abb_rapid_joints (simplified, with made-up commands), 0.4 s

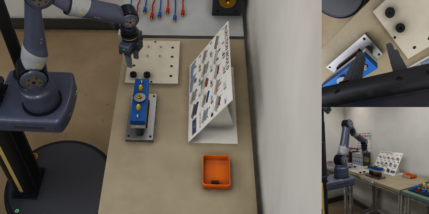R joints -20 21 96 -1 63 42, 427 134 180, 0 -1 -100, 36 93 -1, 44. Torso joints 539. Base. Camera 698 -1220 1523, -8 64 -77, 100 8 -4
MoveAbsJ [-20.3,21.5,95.6,-0.6,63.1,42.0], v10, fine, tool0;
g_MoveTo 43.9;
Set_torso [538.5];
Set_base [0.0,0.0,0.0];

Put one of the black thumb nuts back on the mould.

MoveAbsJ [-29.7,27.9,97.3,-0.7,54.8,8.6], v300, fine, tool0;
